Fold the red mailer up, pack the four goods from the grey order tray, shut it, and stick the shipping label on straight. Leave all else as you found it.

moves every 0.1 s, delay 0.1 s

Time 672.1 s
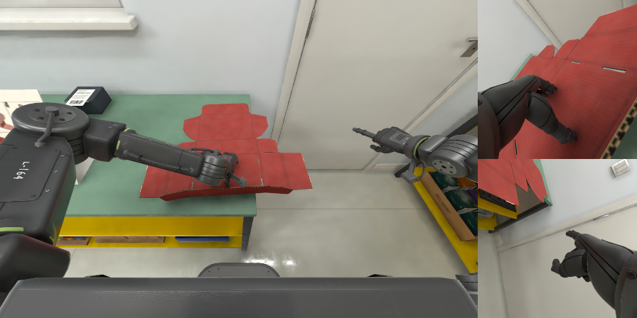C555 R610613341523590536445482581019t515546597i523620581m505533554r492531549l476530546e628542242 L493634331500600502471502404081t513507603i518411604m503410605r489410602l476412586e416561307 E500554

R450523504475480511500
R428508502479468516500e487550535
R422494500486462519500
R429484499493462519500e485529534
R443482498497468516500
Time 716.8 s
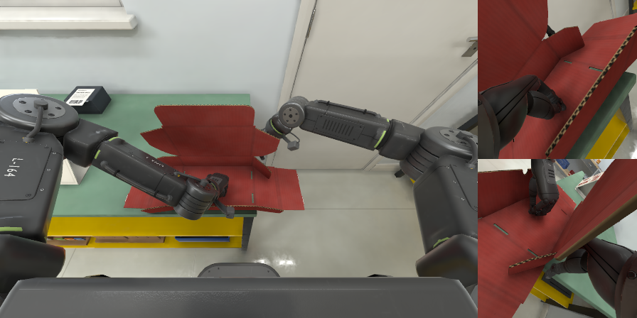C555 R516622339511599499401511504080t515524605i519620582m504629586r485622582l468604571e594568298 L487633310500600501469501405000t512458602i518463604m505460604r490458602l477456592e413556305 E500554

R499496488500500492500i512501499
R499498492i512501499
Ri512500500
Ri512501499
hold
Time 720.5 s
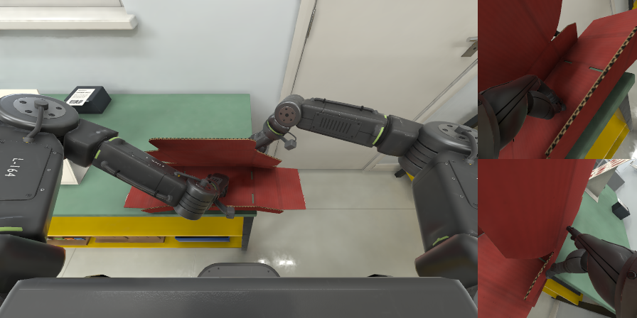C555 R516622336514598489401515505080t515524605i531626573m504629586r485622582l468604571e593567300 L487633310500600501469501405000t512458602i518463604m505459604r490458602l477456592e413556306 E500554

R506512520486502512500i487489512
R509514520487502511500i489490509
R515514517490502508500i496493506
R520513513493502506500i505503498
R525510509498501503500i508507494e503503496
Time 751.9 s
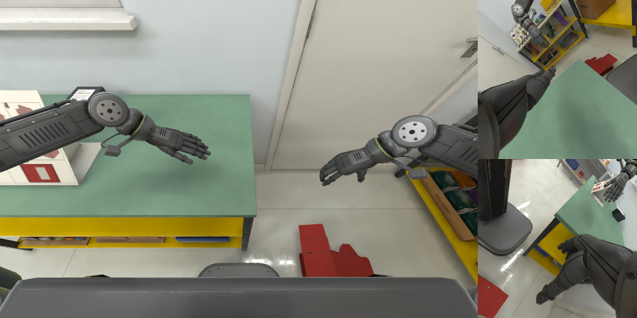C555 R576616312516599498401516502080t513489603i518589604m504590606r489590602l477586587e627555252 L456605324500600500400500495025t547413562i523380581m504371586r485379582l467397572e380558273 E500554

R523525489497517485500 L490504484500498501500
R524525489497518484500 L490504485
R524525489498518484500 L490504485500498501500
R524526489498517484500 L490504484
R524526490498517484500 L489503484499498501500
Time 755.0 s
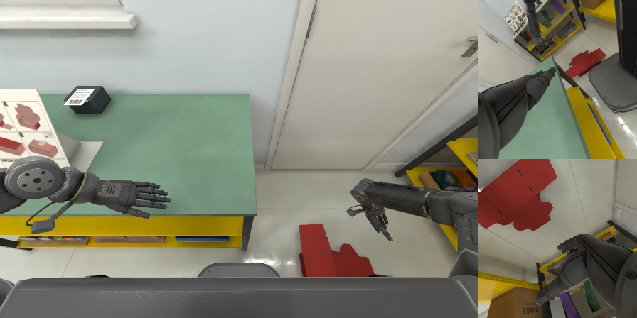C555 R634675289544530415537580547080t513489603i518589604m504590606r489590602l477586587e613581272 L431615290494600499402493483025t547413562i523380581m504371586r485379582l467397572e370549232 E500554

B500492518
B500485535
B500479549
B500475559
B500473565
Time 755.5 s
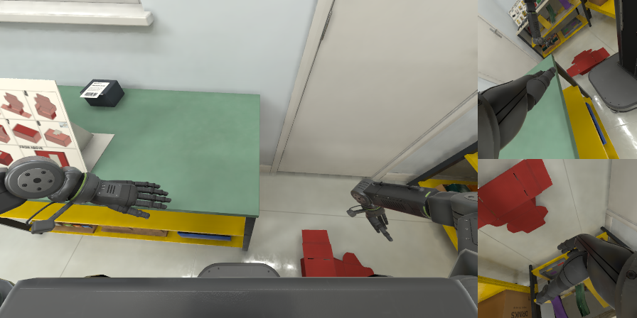C555 R634674289544530415537580547080t513489603i518589604m504590606r489590602l477586587e613581272 L431615290494600499402494483025t547413562i523380581m504371586r485379582l467397572e371549232 E500554

B500473565
B501475560
B501480549
B500486535
B499493517
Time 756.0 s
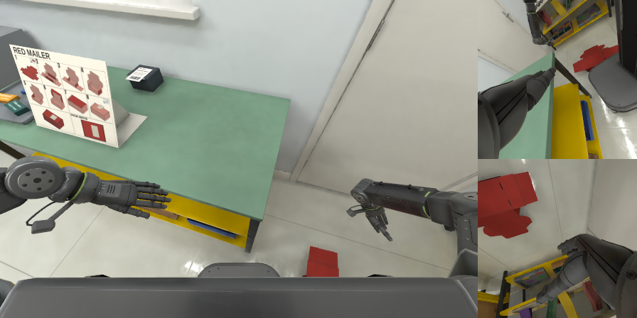C555 R633675289544530415536580547080t513489603i518589604m504590606r489590602l477586587e612581273 L431615291493600499402493483025t547413562i523380581m504371586r485379582l467397572e369549232 E500554

hold
hold
L499500499
hold
hold
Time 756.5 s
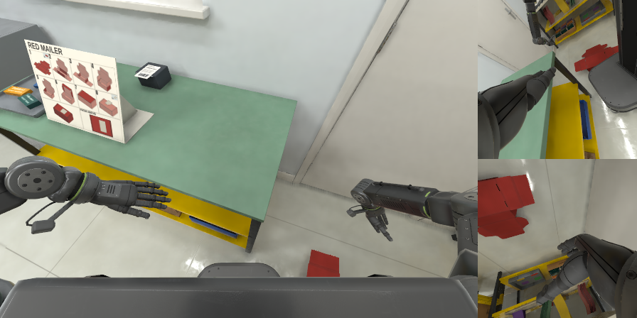C555 R634675289544530415537580547080t513489603i518589604m504590606r489590602l477586587e613581272 L431615291494600499402493483025t547413562i523380581m504371586r485379582l467397572e370549232 E500554

hold
hold
hold
R500501499 L500501499
R500503499e500504500 L500503499e500504501
R500507499e500508500 L500507499e500508501
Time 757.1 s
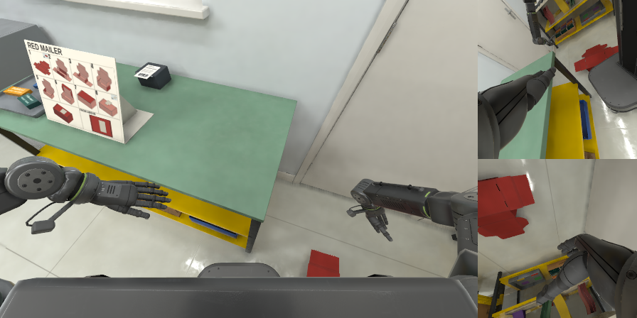C555 R634675289544530415537580547080t513489603i518589604m504590606r489590602l477586587e613581272 L431615290493600499402493483025t547413562i523380581m504371586r485379582l467397572e370549232 E500554

R500511500e500512500 L500511499e500512500
R500515500e500516500 L500515499e500516500
R500519500e500520500 L500519499e500520500
R500523499e500523500 L500523499e500524500
R500526499e499526501 L500526500e500526501
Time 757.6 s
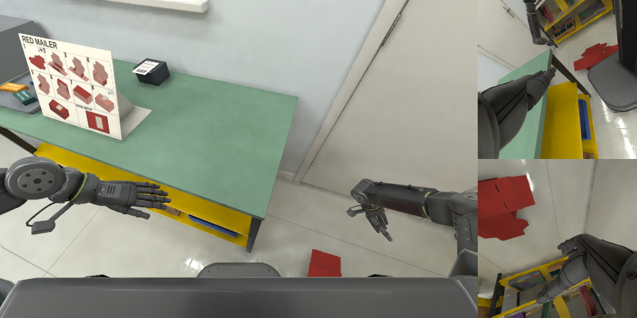C555 R634675289544530415537580547080t513489603i518589604m504590606r489590602l477586587e613580272 L431615290493600499402493483025t547413562i523380581m504371586r485379582l467397572e370547232 E500554

R500530499e497529502 L500530500e500527502
R500531500e497530502 L500531500e500527503
R500530499e498530501 L500530499e500528501
R500528499e499529500 L500528499e500528501
R500526499e499527500 L500527499e500527500
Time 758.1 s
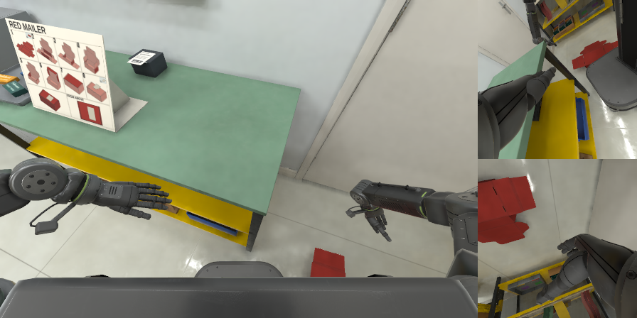C555 R634676289544530415537580547080t513489603i518589604m504590606r489590602l477586587e612581273 L431616290494600499402493483025t547413562i523380581m504371586r485379582l467397572e370548232 E500554

R500524499e500525500 L500525499e500525501
R500523500e501524500 L500523499e500524500
R500526500e500527500 L500526499e500526500
R500526500e500527500 L500525499e500527500
R500527499e499527500 L500527499e500527500
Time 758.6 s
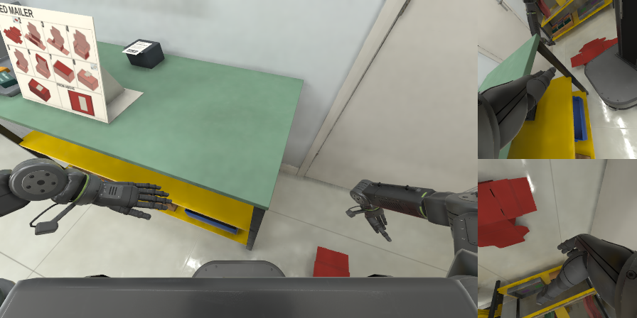C555 R634676289544530415537580547080t513489603i518589604m504590606r489590602l477586587e612581273 L431617290494600499402493483025t547413562i523380581m504371586r485379582l467397572e370548232 E500554

R500525499e499526500 L500526499e500526500
R500523499e500524500 L500524499e500524500
R500523500e500524500 L500522500e500524500
R500523500e500524501 L500523499e500524500
R500524500e500525501 L500524499e500524501
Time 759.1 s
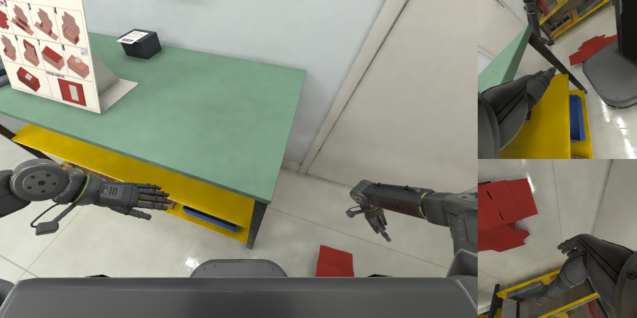C555 R634677289544530415537580547080t513489603i518589604m504590606r489590602l477586587e612581273 L431617290494600499402493483025t547413562i523380581m504371586r485379582l467397572e370548232 E500554

R500525500e500525500 L500525499e500525500
R499525499e500526500 L500525499e500526500
R500525499e500525500 L500525500e500526500
R500524499e500525500 L500525500e500526500
R500525500e500525500 L500525500e500525501
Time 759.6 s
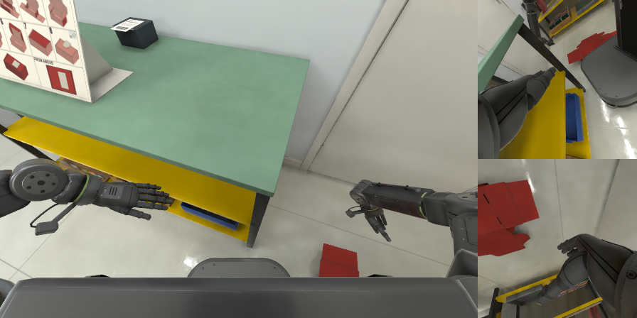C555 R634676289544530415537580547080t513489603i518589604m504590606r489590602l477586587e612581273 L431617290494600499402493483025t547413562i523380581m504371586r485379582l467397572e370548232 E500554

R500526500e500527500 L500526499e500526500
R500526500e500527500 L500526499e500527500
R500525499e500526500 L500525499e500527500
R500524499e500525500 L500524499e500525500
R500524499e500525500 L500524499e500525500
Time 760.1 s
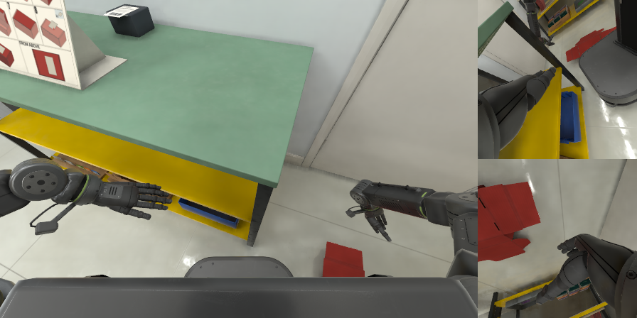C555 R634676289544530415537580547080t513489603i518589604m504590606r489590602l477586587e612581273 L431616290493600499402493483025t547413562i523380581m504371586r485379582l467397572e370548232 E500554

R500526500e499526500 L500525500e500525501
R500525500e500526500 L500525500e500525500
R500525500e500526500 L500525500e500526500
R500525500e500526500 L500526499e500526500
R500525500e500526500 L500525499e500526500
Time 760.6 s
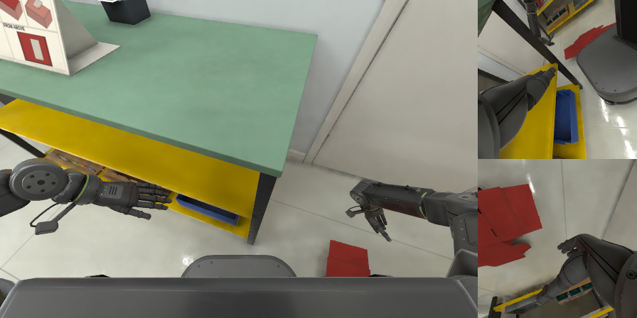C555 R634676289544530415537580547080t513489603i518589604m504590606r489590602l477586587e612581273 L431616290494600499402493483025t547413562i523380581m504371586r485379582l467397572e370548233 E500554

R500526499e499527501 L500526499e500526500
R500524499e500524500 L500524499e500525500
R500524499e500524501 L500524500e500525500
R500524500e500525500 L500524500e500525500
R500525500e500526500 L500525500e500525501
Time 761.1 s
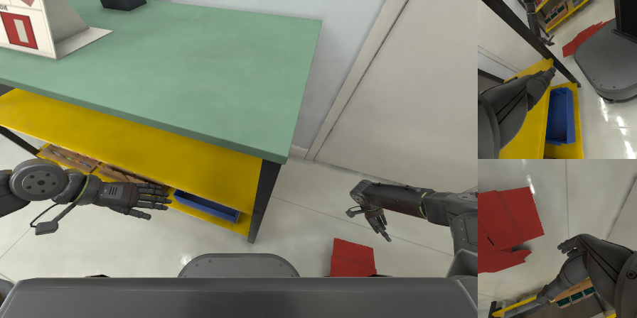C555 R634676289544530415537580547080t513489603i518589604m504590606r489590602l477586587e612581273 L431617290494600499402493483025t547413562i523380581m504371586r485379582l467397572e370548232 E500554

R500525500e500526500 L500526499e500526500
R500526500e500526500 L500526499e500526500
R500525500e501526500 L500525499e500527499
R500522499e503524499 L500522500e500527499
R500518499e503520498 L500518500e500524498
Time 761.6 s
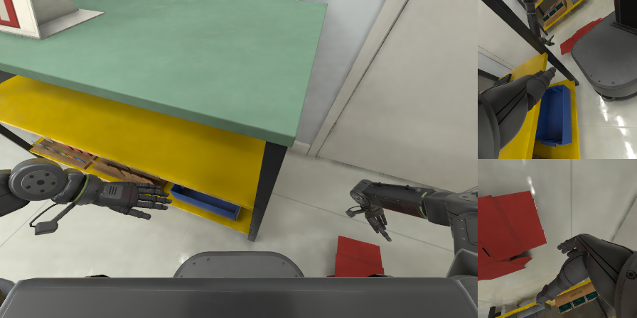C555 R634676289544530415537580547080t513489603i518589604m504590606r489590602l477586587e612581273 L431616290493600499402493483025t547413562i523380581m504371586r485379582l467397572e370547232 E500554

R500513500e502515499 L500514500e500518499
R500509500 L500509499
R500506500 L500506499
hold
hold
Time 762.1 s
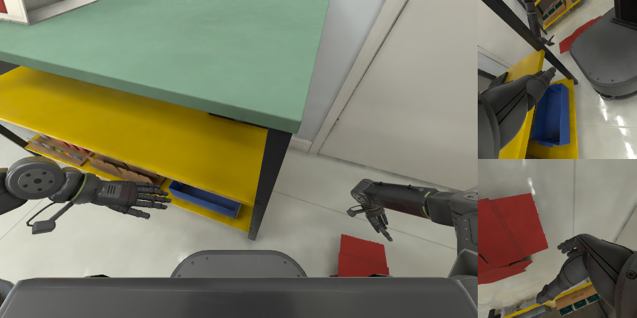C555 R634675289544530415537580547080t513489603i518589604m504590606r489590602l477586587e613581273 L431615290493600499402493483025t547413562i523380581m504371586r485379582l467397572e370549232 E500554

hold
Re501501500 Le500502500
R500503500e501505500 L500503500e500506499
R500510500e501512500 L500510500e500513499
R500519500e500520500 L500519500e500520500
R500526500e499527501 L500527499e500525501
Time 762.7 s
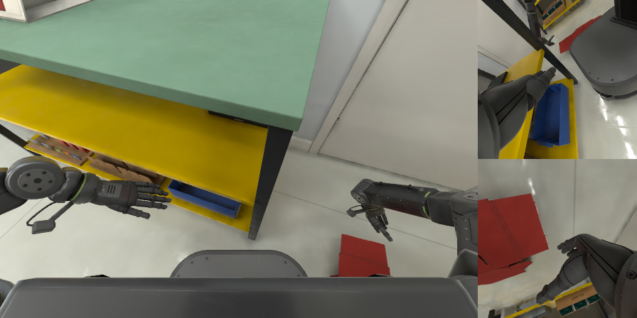C555 R634675289544530415537580547080t513489603i518589604m504590606r489590602l477586587e613581273 L431615291494600499402493483025t547413562i523380581m504371586r485379582l467397572e370549232 E500554

R500529500e499529501 L500529499e500527501
R500525500e501526500 L500525500e500527499
R500517500 L500517500
hold
hold
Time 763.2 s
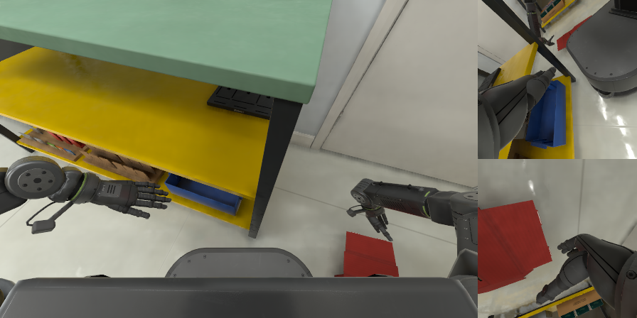C555 R634675289544530415537580547080t513489603i518589604m504590606r489590602l477586587e613581273 L431615290494600499402493483025t547413562i523380581m504371586r485379582l467397572e370548232 E500554

hold
hold
hold
R501503499499500500500
R502507498498501499500
R504512497496502499500
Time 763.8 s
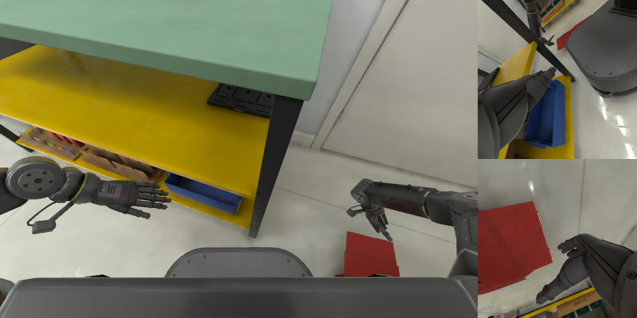C555 R634675289544530415537580547080t513489603i518589604m504590606r489590602l477586587e612581273 L431615291493600499402493483025t547413562i523380581m504371586r485379582l467397572e370549232 E500554

R505515496495502498500
R507517495495502498500
R506518495495502498500
R504517492
R499516490498501499500
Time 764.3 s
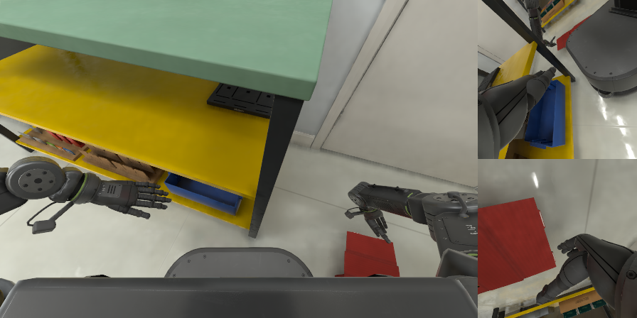C555 R636681287542523412540582540080t513489603i518589604m504590606r489590602l477586587e606589276 L431615290493600499402493483025t547413562i523380581m504371586r485379582l467397572e370548232 E500554

R496513487
R495510486
R495506487
R496503488
hold
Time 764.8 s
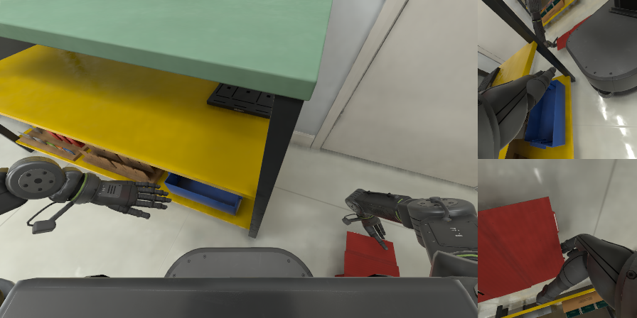C555 R635686282541520411541583538080t513489603i518589604m504590606r489590602l477586587e604593275 L431615290493600499402493483025t547413562i523380581m504371586r485379582l467397572e370548232 E500554

hold
hold
hold
R499499499t500507502i500497501m500497500r500497500l500497502
R499498499t500509501i500495501m500495499r500494500l500495503
R500497499m500495500
